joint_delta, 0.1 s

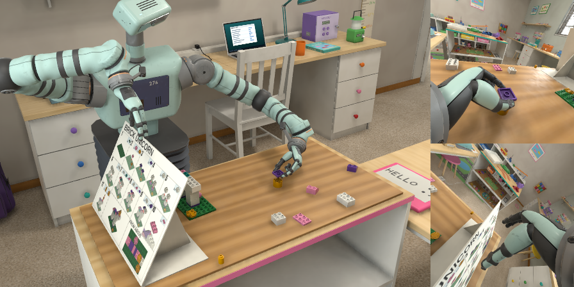R joints 120 73 -77 116 -127 98 -137, 515 -152 331, 3 0 -100, 100 0 3, 81, tips 13 -10 103, 18 89 104, 3 89 105. L joints 17 58 -6 91 129 -52 18, 524 310 59, -1 -87 -49, -100 1 0, 16, tips 13 -20 105, 13 -60 105, 5 -37 56. Torso joints 173. Base. Camera 1528 -441 797, -80 41 -45, 47 88 -4

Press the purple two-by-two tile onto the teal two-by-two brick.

Rt500500500 L500514494510482509510485t500494499i500506499m500500500 B500500500
